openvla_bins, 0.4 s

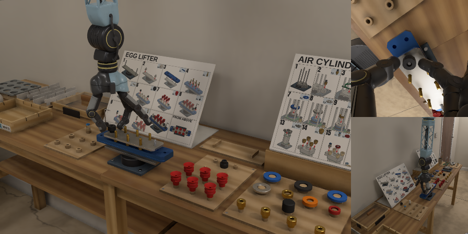R -203 22 1280, 1 93 37, 94 -13 31, 33, tips 0 -29 176, 30 112 167, 0 27 178, -30 112 166. Base. Camera 1381, -1 -93 -36

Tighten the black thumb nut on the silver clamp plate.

128 128 128 128 97 116 56 128 128 128 128 129 126 128 128 128 128 133 123 128 128 128
